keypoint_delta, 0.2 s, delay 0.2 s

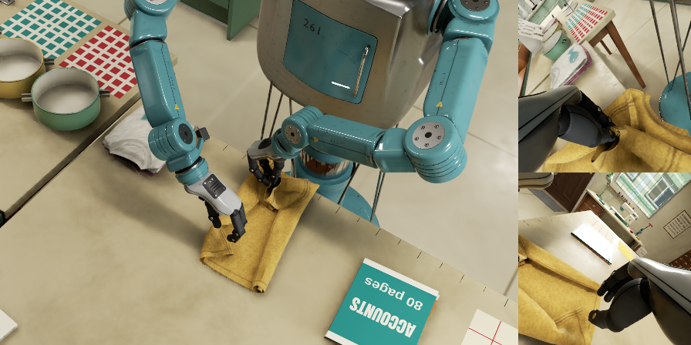R 55 1299 927, 11 99 -8, 78 -14 -60, 26, tips 15 26 124, 21 67 125, 4 68 125. L 150 1341 1096, 20 97 -10, 86 -22 -46, 0, tips 15 -40 125, 22 -49 125, 5 -48 125. Base. Camera 2166, 7 77 64, 100 -9 0

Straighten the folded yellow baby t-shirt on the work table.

R500500500504499497497500503t500499500i500500500m500501500 L498507502502499497502500498t505465483i496522488m500510494
